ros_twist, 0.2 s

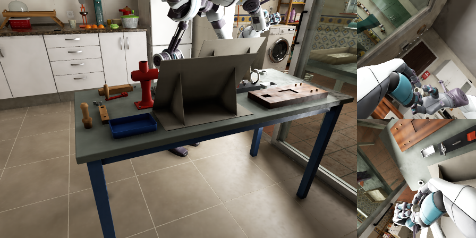R 571 -66 1141, 2 100 6, 8 6 -100, 22, tips 22 38 153, 34 80 155, 9 81 154. L 571 -30 1140, 0 -100 0, -97 1 -26, 12, tips 21 -41 153, 33 -72 155, 9 -72 155. Base. Camera 925 -1475 1230, -49 73 -47, 83 56 1

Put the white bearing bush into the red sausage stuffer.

right_twist: {linear: {x: 0.000, y: 0.000, z: 0.000}, angular: {x: 0.00, y: 0.00, z: 0.00}}
right_gripper: {position: 0.007}
right_thumb: {thumb_x: 0.001, thumb_y: 0.020, thumb_z: -0.007}
right_index: {index_x: -0.001, index_y: -0.010, index_z: -0.004}
right_middle: {middle_x: -0.002, middle_y: -0.008, middle_z: -0.003}
left_twist: {linear: {x: 0.000, y: 0.000, z: 0.000}, angular: {x: 0.00, y: 0.00, z: 0.00}}
left_gripper: {position: 0.000}
left_thumb: {thumb_x: 0.001, thumb_y: 0.027, thumb_z: 0.007}
left_index: {index_x: 0.003, index_y: -0.012, index_z: 0.004}
left_middle: {middle_x: 0.003, middle_y: -0.015, middle_z: 0.008}
cmd_vel: {linear: {x: 0.000, y: 0.000}, angular: {z: 0.00}}
